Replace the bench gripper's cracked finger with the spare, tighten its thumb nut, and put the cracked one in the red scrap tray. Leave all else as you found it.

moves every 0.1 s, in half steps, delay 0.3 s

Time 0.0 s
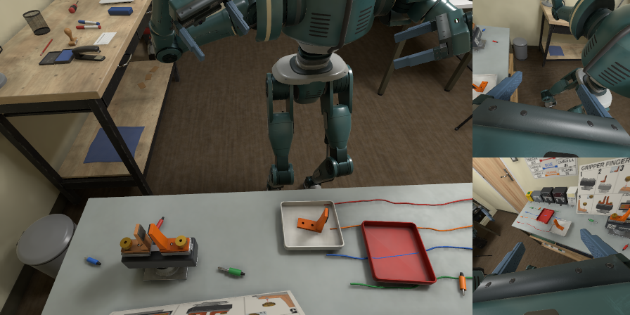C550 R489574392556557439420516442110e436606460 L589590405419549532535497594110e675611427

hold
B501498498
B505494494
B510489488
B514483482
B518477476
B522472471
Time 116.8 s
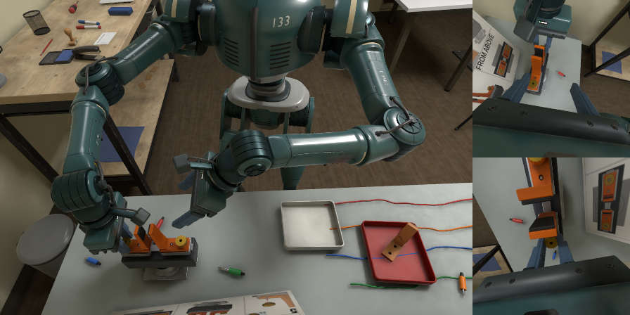C550 R428647313500600501499501400023e413590386 L461624324430571500499499600080e570601345

R500500500500616500500
R500500500500616500500
R500500500500616500500
R500500500500616500500
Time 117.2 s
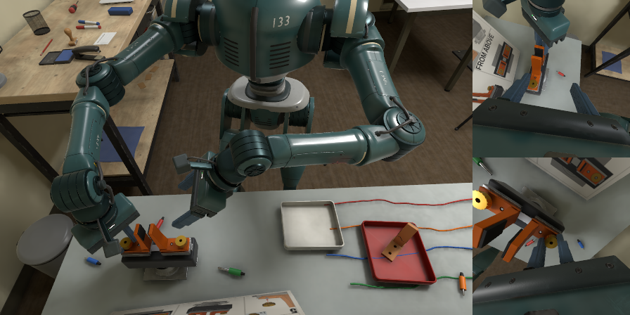C550 R428647313500600500433500426023e413591386 L461624324430571500499499600080e570601345

R500500500500614500500
R500500500500614500500
R500500500498616501500
R500500500498616501500
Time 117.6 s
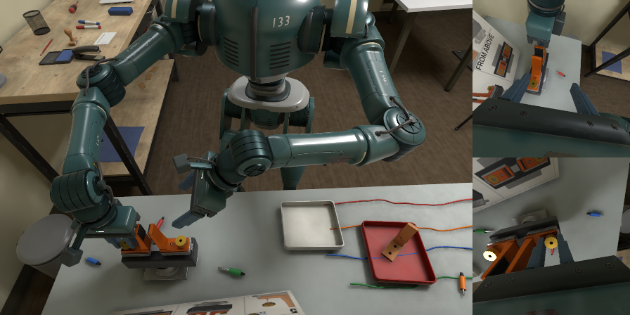C550 R428647313500600501401500511023e413591386 L461624324430571500499499600080e570601345

R500500500500616500500
R500500500500616500500
R500500500500614500500
R500500500499604498500
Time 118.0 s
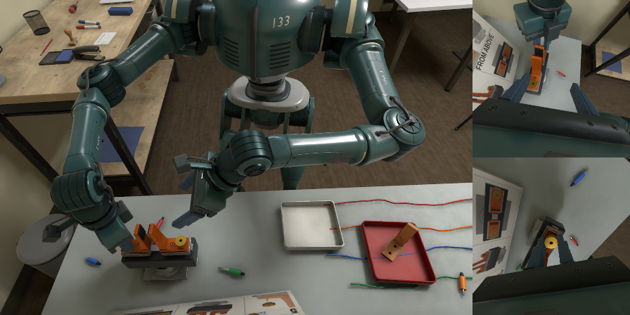C550 R428647313500600500433500574023e413592386 L461624324430571500499499600080e570601345

R500500500499594498500
R500500500500586500500
R500500500500580500500
R500500500500576500500
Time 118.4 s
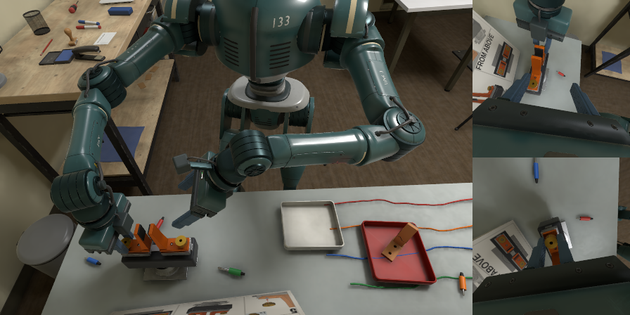C550 R428647313500600500517500599024e413592386 L461624324430571500499499600080e570601345

R500500500500568500500
R500500500500544500500
hold
hold
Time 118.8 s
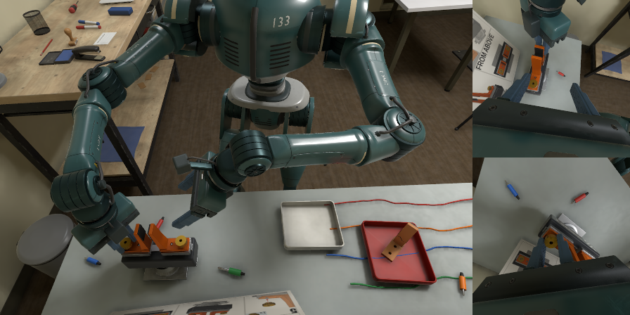C550 R428647313500600500563500578023e413593386 L461624324430571500499499600080e570601345

hold
R500500500500500500511
hold
hold
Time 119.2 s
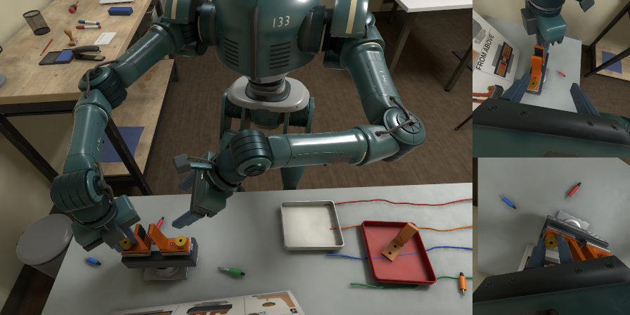C550 R428647313500600500580500560023e413593386 L461624324430571500499499600080e570601345

hold
R500488500
R500466500
R500442500
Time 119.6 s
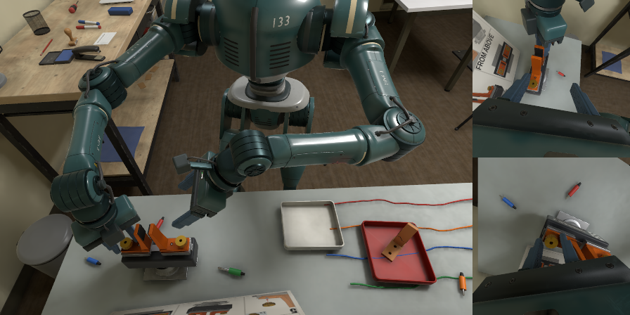C550 R428647313500600500580500560034e413593386 L461624324430571500499499600080e570601345

R500430500500500500503
R490428503497498502526
R475432507491492505500
R453444509480480511500
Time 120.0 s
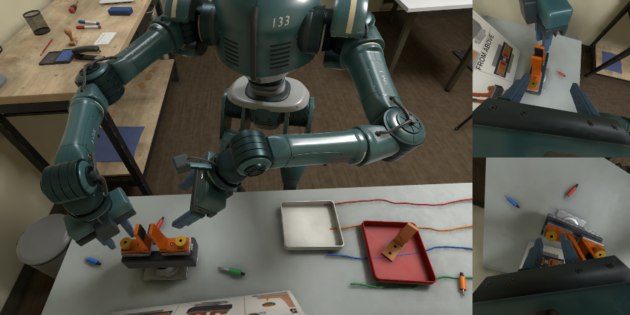C550 R428639313500600500580500560034e413590386 L461624324430571500499499600080e570601345

R435462511468468518500
R425474511460460527500
R423480513459458532500
R423478513460458537530
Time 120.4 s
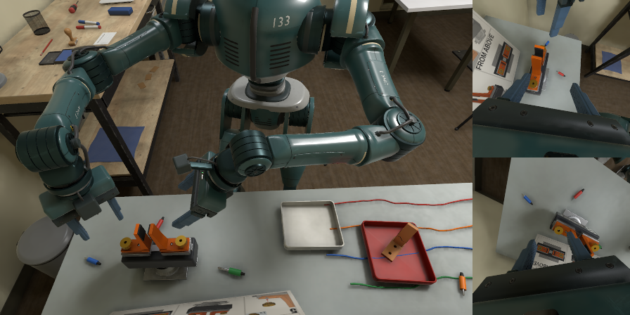C550 R421626314495599489574511567060e407584390 L461624324430571500499499600080e570601345

R423476513462460538500
R435478511469466535500
R452484507478478527500
R473492504487488516500
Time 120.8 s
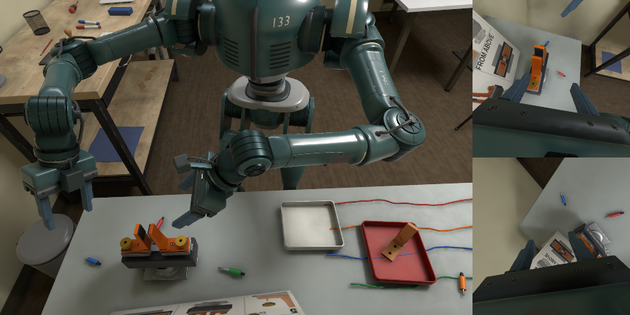C550 R405621317480588457544547576070e391585407 L461624324430571500499499600080e570601345

hold
R497500500498498501500
hold
R500500500
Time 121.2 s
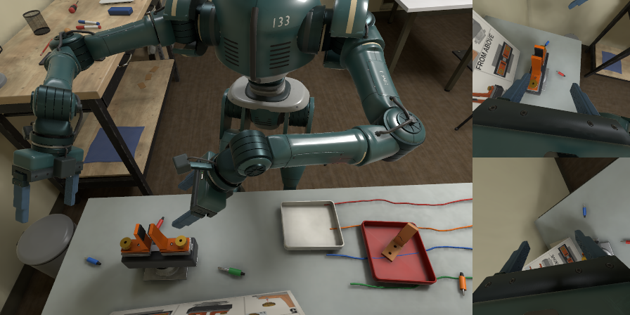C550 R396618318474577442524563574090e384586420 L461624324430571500499499600080e570601345

hold
hold
hold
hold
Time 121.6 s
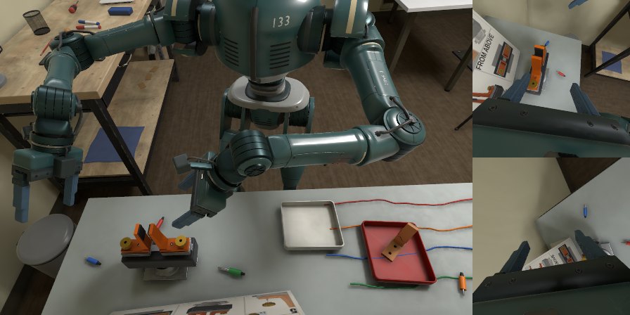C550 R396618318474577441523564573090e384586420 L461624324430571500499499600080e570601345

hold
hold
hold
hold
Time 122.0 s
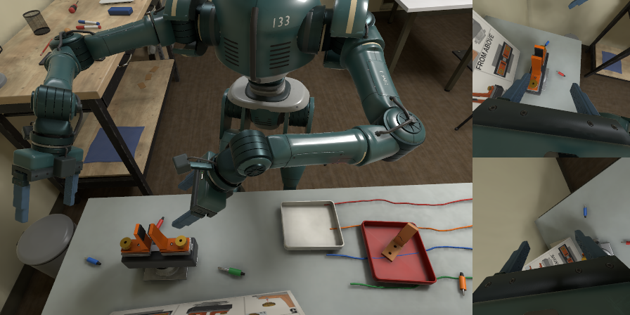C550 R396618318474577441523564573090e384586420 L461624324430571500499499600080e570601345

done
